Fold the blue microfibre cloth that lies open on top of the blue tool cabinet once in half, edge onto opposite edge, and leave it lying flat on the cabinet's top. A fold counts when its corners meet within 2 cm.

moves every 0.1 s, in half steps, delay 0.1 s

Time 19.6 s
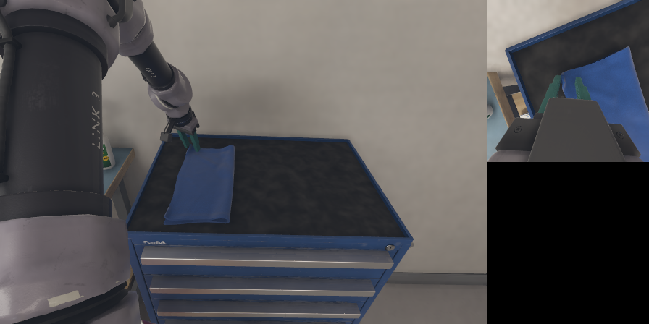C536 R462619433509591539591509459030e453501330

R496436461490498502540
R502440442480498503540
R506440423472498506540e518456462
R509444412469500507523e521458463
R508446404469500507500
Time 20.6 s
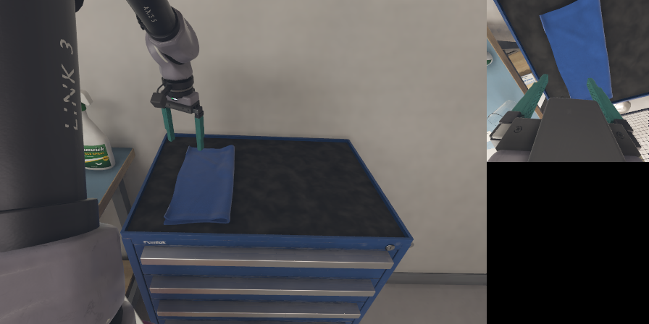C536 R465594396501600503591501459080e462480310

R504488469
hold
hold
hold
hold
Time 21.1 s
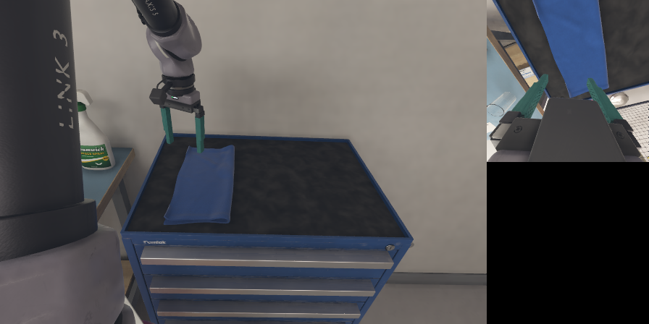C536 R465592392500600500591500459080e463479308

hold
R497498499
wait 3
R501510478499494498460
R503524454499486498460
R501538432500480500460
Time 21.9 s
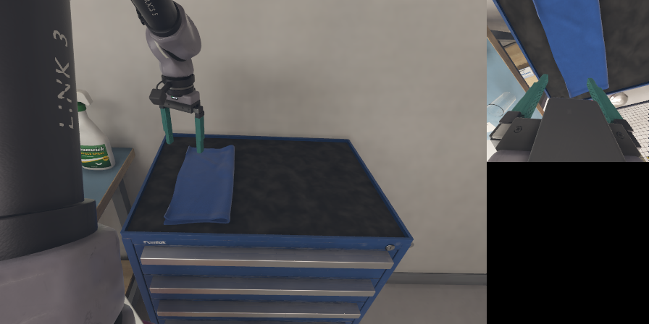C536 R465594390500600500592500462080e463478307

R499546422500474500500
R496554418500470500460
R492558424500468500460
R489558434500466500500
R484556444500466500500
